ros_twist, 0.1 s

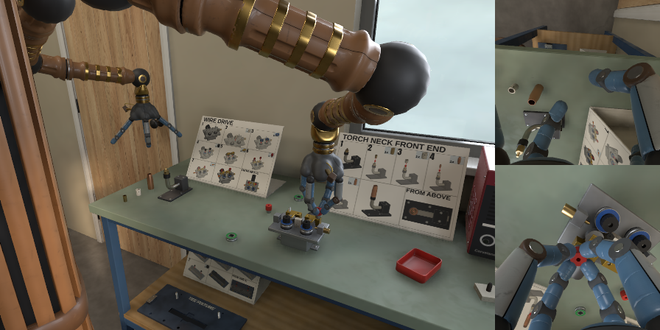R 640 -197 120, 0 0 -100, -15 99 0, 16, tips 0 -16 178, 18 -1 178, 1 19 179, -17 1 178. L 451 655 168, 0 0 -100, 32 95 0, 50, tips 0 35 179, 146 0 157, 0 -35 179, -146 0 158. Base. Camera -90 -793 606, 57 74 -35, 79 -61 -1

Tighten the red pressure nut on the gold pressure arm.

right_twist: {linear: {x: -0.005, y: -0.004, z: 0.000}, angular: {x: 0.02, y: 0.04, z: -1.99}}
right_gripper: {position: 0.001}
right_thumb: {thumb_x: 0.000, thumb_y: 0.000, thumb_z: 0.000}
right_index: {index_x: 0.003, index_y: 0.010, index_z: 0.001}
right_middle: {middle_x: -0.010, middle_y: 0.007, middle_z: 0.005}
right_ring: {ring_x: 0.000, ring_y: 0.000, ring_z: 0.000}
left_twist: {linear: {x: 0.000, y: 0.000, z: 0.000}, angular: {x: 0.00, y: 0.00, z: 0.00}}
left_gripper: {position: 0.050}
left_thumb: {thumb_x: 0.000, thumb_y: 0.000, thumb_z: 0.000}
left_index: {index_x: 0.000, index_y: 0.000, index_z: 0.000}
left_middle: {middle_x: 0.000, middle_y: 0.000, middle_z: 0.000}
left_ring: {ring_x: 0.000, ring_y: 0.000, ring_z: 0.000}
cmd_vel: {linear: {x: 0.000, y: 0.000}, angular: {z: 0.00}}
